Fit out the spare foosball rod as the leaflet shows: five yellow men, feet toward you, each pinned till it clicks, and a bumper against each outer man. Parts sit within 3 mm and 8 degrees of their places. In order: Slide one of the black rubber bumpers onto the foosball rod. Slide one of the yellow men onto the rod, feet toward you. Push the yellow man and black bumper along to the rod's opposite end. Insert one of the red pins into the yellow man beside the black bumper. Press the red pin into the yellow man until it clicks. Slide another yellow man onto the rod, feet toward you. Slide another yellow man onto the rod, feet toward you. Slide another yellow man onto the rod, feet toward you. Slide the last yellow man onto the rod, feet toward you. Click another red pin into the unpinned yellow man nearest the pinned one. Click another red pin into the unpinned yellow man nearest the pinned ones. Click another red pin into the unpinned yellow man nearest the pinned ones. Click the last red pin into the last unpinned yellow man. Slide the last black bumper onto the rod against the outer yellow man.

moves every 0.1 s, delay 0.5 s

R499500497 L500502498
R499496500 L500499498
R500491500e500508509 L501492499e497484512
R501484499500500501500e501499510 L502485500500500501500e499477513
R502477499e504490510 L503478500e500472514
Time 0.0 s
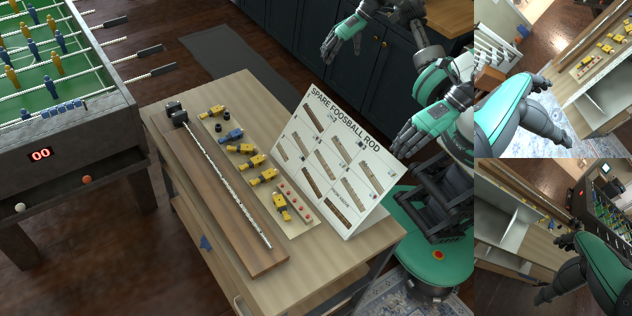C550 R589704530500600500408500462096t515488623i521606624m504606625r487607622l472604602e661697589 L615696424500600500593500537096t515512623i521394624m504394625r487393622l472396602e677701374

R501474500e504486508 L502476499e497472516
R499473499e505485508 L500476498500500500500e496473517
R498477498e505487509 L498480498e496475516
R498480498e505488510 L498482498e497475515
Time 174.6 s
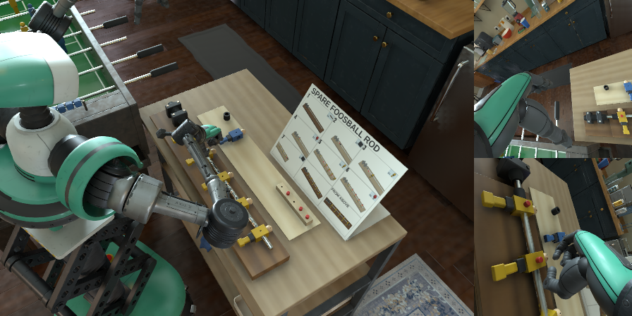C550 R480758472525597496526497597010t517529606i518565607m506543572r490540565l478539559e491708368 L436657520500600500440500420096t515512623i521394624m504394625r487393622l472396602e359664517

R553497470
R552499471
R551502471
R547507473499501500500
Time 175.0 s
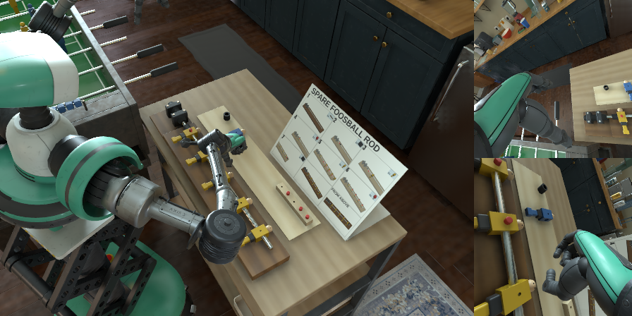C550 R502758459525597495526498597012t517528606i517566608m506543574r490540566l478539559e489696353 L436657520500600500440500420096t515512623i521394624m504394625r487393622l472396602e359664517

R542512476
R532514482
R521511489
R511507494
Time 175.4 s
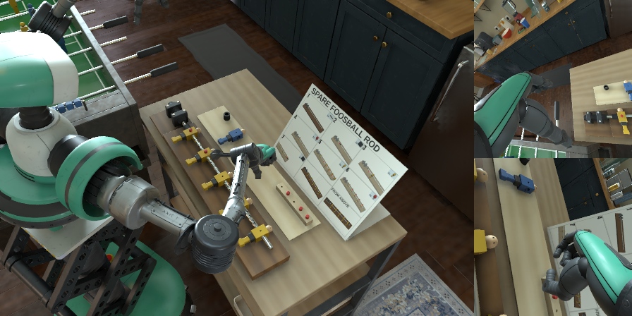C550 R524757446525597494526499597012t517528606i517566608m506543574r490540566l478539559e486688346 L436657520500600500440500420096t515512623i521394624m504394625r487393622l472396602e359664517

hold
hold
hold
hold
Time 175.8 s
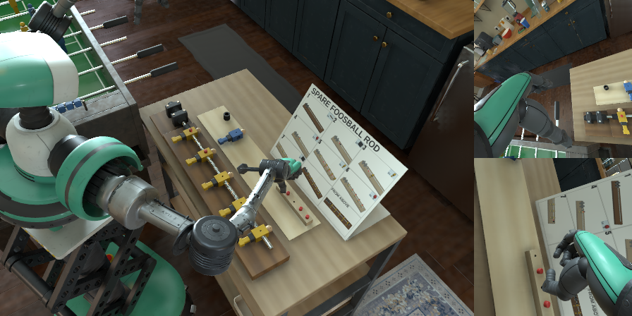C550 R542763437525597493527500596012t517528606i517566608m506543574r490540566l478539559e486689347 L436657520500600500440500420096t515512623i521394624m504394625r487393622l472396602e359664517

R499511500
R498522500500499500500
R498524500
R500518501
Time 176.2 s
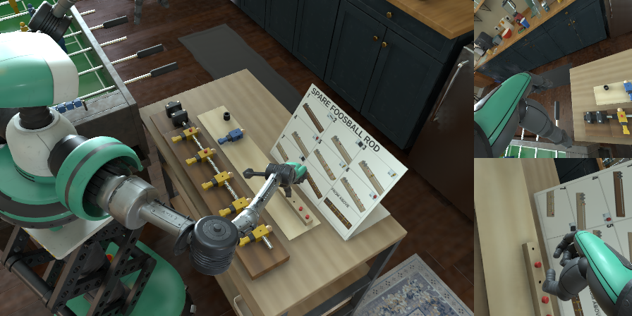C550 R543763436525597493527500596012t517528606i517566608m506543574r490540566l478539559e486690347 L436657520500600500440500420096t515512623i521394624m504394625r487393622l472396602e359664517

R500509501
hold
hold
R500500500
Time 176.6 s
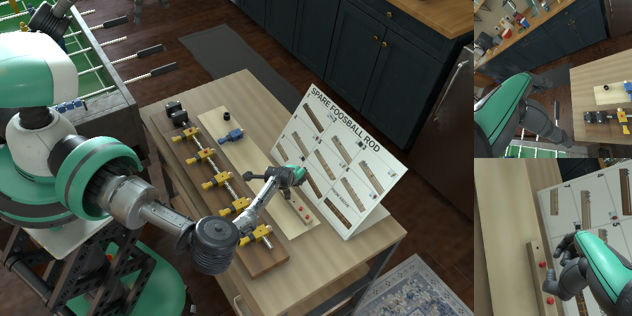C550 R542769436525597493526500597012t517528606i517566608m506543574r490540566l478539559e487692348 L436657520500600500440500420096t515512623i521394624m504394625r487393622l472396602e359664517

Rt500503500i500497500
Rt500505500i500495500
hold
Ri501495500
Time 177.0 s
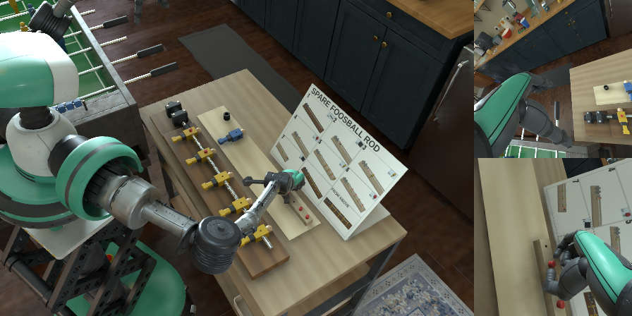C550 R542773436525597493526500597012t517528606i517566608m506543574r490540566l478539559e487693349 L436657520500600500440500420096t515512623i521394624m504394625r487393622l472396602e359664517

Ri501495500
Rt500501500i501495500
Rt500502500i500495500
Rt500499500i499500500
Rt500503498i500497498m500500499r500500499l501500499
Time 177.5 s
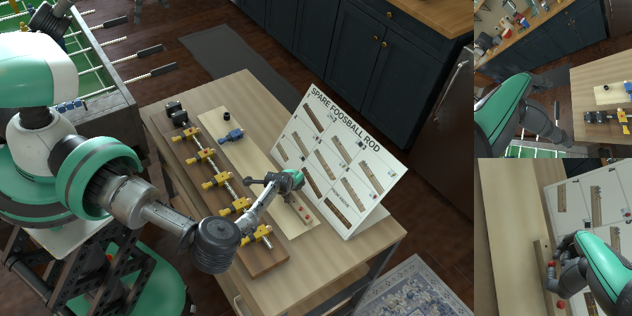C550 R542773436525597493526500597005t517532607i518562608m506543574r490540566l478539559e487693349 L436657520500600500440500420096t515512623i521394624m504394625r487393622l472396602e359664517

Rt501508495i501494496m500500497r500500497l501500497
Rt502511495i502491495
Rm500500497r500500497l501500497
Rt501510496i502490495m500500497r500500497l501500498
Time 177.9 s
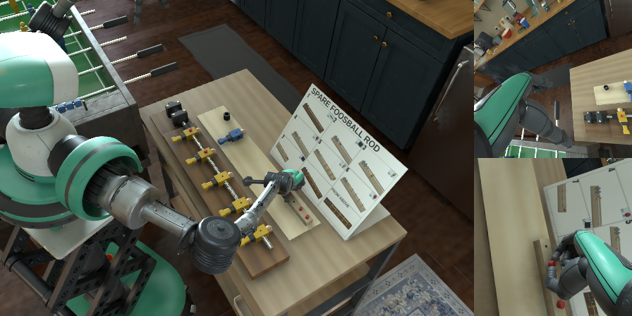C550 R542773436525597494526500597002t517533607i518557608m506543574r490540566l478539559e487693349 L436657520500600500440500420096t515512623i521394624m504394625r487393622l472396602e359664517

Rm500500497l500500498
Rt501510495m500500497r500500497l500500498
R500498500m500500497l500500498
R500492499m500500497r500501497l500501498
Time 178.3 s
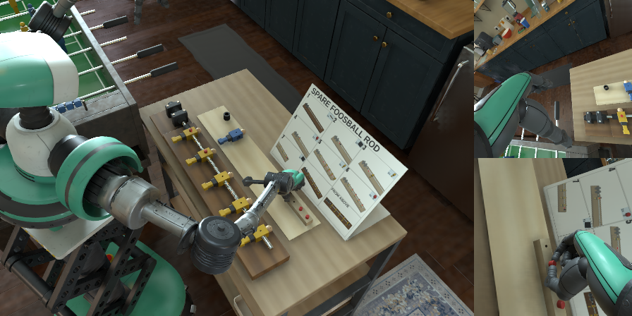C550 R542773436525597493526500597000t518535606i519557607m506543571r490540563l479539557e487693349 L436657520500600500440500420096t515512623i521394624m504394625r487393622l472396602e359664517

R499484499
R496473499m500500497l500501499
R491466500m500501498r499501499l500501499
R474469504500499500500
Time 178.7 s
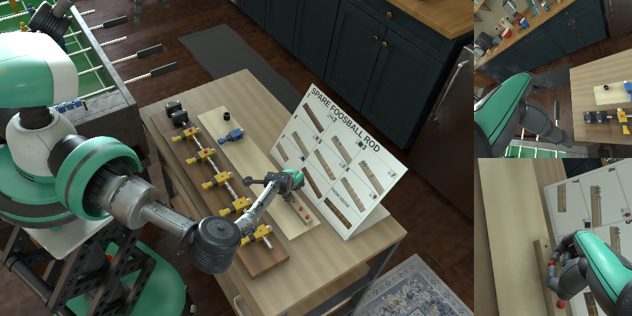C550 R542773436525597493526500597000t517535606i519557608m506544568r491540560l479539554e487693349 L436657520500600500440500420096t515512623i521394624m504394625r487393622l472396602e359664517

R457476509501498500500
R444486513501497500500m500501499r500501499l500501499
R436494516501497500500
R434499518501497500500
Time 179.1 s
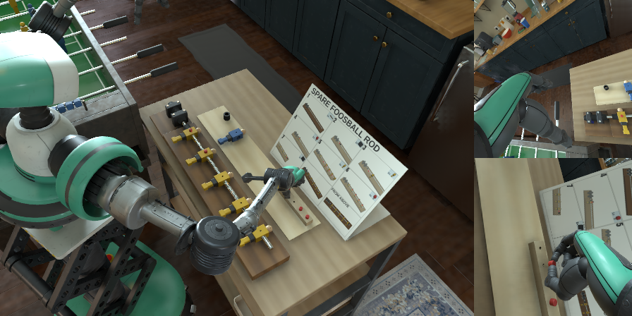C550 R540763436525597494526500597000t517535606i519557608m506544564r490541557l479541552e485688346 L436657520500600500440500420096t515512623i521394624m504394625r487393622l472396602e359664517

R437501518501497500500
R442504515501497501500
R449506511501498501500
R465508507
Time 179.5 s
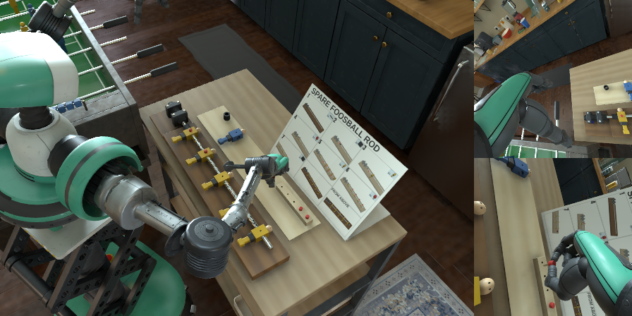C550 R522756440526596496523498597001t517535606i519557608m506545563r490542556l478542551e483682342 L436657520500600500440500420096t515512623i521394624m504394625r487393622l472396602e359664517

R481509503500499500500
R493506501
hold
R500500500
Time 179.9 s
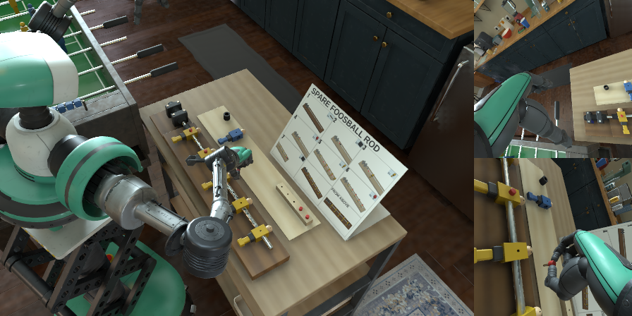C550 R495757447526596498519497598001t517535606i519557608m506545562r490542556l478542551e484686344 L436657520500600500440500420096t515512623i521394624m504394625r487393622l472396602e359664517

hold
hold
R500500500501500500500
R500501501502500499500
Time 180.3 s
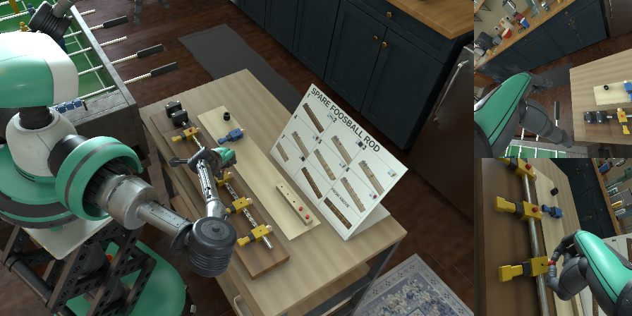C550 R488759449526596499518497598001t517535606i519557608m506545562r490542556l478542551e485688345 L436657520500600500440500420096t515512623i521394624m504394625r487393622l472396602e359664517

R499502500502500499500
R499503500
R500503500
R500503500
R500503500
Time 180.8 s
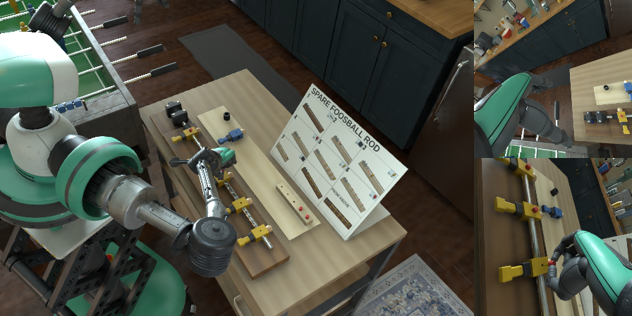C550 R488760449527596500518495598001t517535606i519557608m506545562r490542556l478542551e485688345 L436657520500600500440500420096t515512623i521394624m504394625r487393622l472396602e359664517

R499503500
R499503500
R499504500
Rt502509496i502489494r500501500
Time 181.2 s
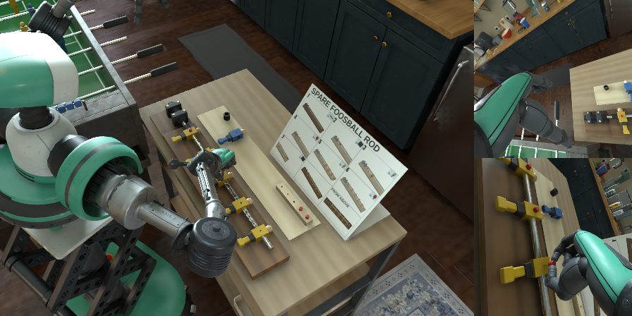C550 R488761449527596501518494598001t517535606i519557608m506545562r490542556l478542551e485688345 L436657520500600500440500420096t515512623i521394624m504394625r487393622l472396602e359664517

R500500500
hold
R500499499
hold
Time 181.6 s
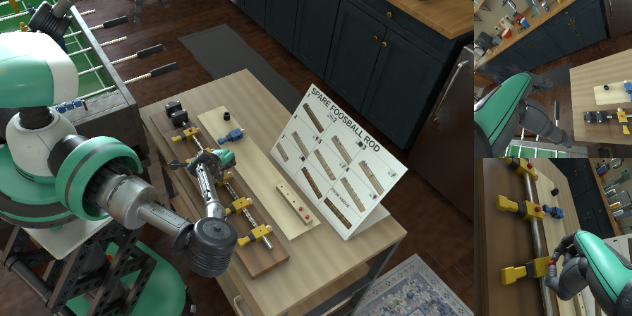C550 R488762449527596501518494598001t517535606i519557608m506545562r490542556l478542551e485689346 L436657520500600500440500420096t515512623i521394624m504394625r487393622l472396602e359664517

hold
hold
hold
R499500499
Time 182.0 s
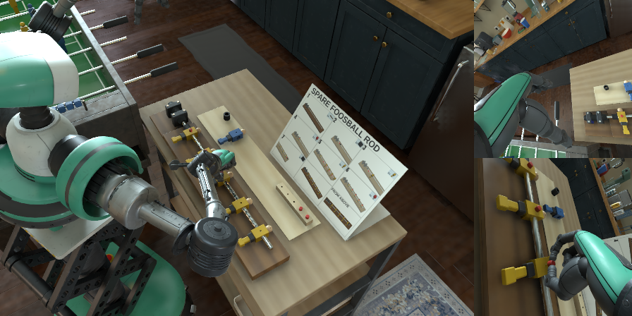C550 R488762449527596501518494598001t518535606i523556608m506545562r490543556l478542551e485689346 L436657520500600500440500420096t515512623i521394624m504394625r487393622l472396602e359664517

R500502499t503510495i498489492
R500505499
R500506499
R500506500i501490494
R500507500
R500508500
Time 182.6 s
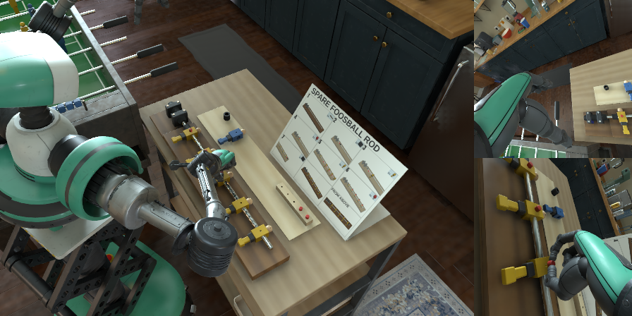C550 R488762449527596501518494598001t518535606i523556608m506545562r490543556l478542551e485689346 L436657520500600500440500420096t515512623i521394624m504394625r487393622l472396602e359664517

R500509500
hold
hold
R500500500
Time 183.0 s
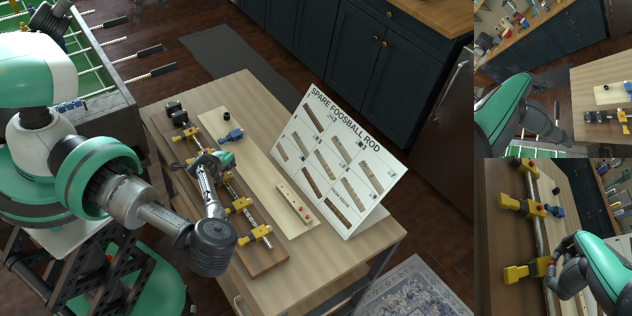C550 R488764449527596501518494598001t519535606i519556607m506545562r490543556l478542551e485690346 L436657519500600500440500420096t515512623i521394624m504394625r487393622l472396602e359664517

hold
hold
hold
hold
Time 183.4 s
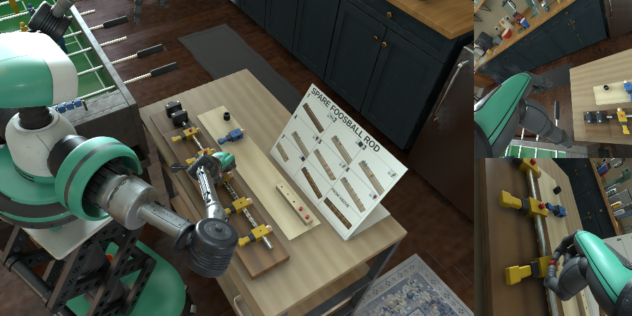C550 R488765449527596501518494598001t519534605i519556607m506545562r490543556l478542551e486691346 L436657519500600500440500420096t515512623i521394624m504394625r487393622l472396602e359664517

R500500500
hold
hold
hold
R500501500t500506498i501494497
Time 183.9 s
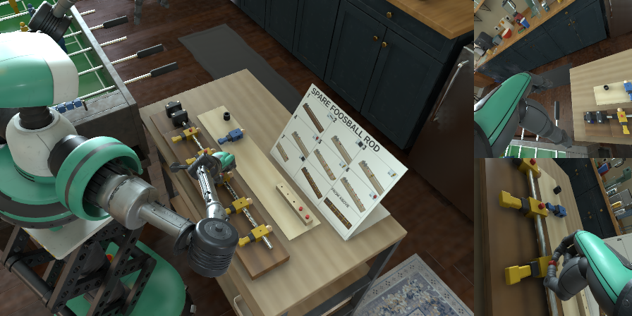C550 R488765449527596501518494598001t519535606i519556607m506545562r490543556l478542551e486691346 L436657520500600500440500420096t515512623i521394624m504394625r487393622l472396602e359664517

R499503500t500501500i500499500
R499505500t500499500i500501500
Rt501498500i500502500
R500505500t501497501i500502500
Rt501496502i500503501
Rt500493502i498509501m500499503r500498502l500499502
Rt500491503i498510501m500498507r500498504l500499503
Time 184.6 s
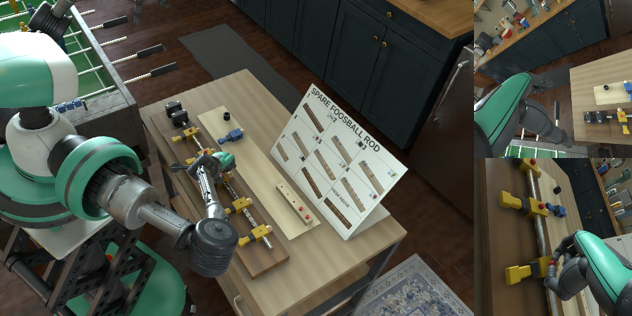C550 R488765449527596501518494598002t518534605i519557607m506545562r490543556l478542551e486691346 L436657519500600500440500420096t515512623i521394624m504394625r487393622l472396602e359664517

Rt500490504i498510502m500498507r500498507l501498506
Rt500491504i499507502m500499507l500499504
Rt500493503i499504501m500500506r500499506l501499505
R501504498t500499501i500497499m500501503r500500503
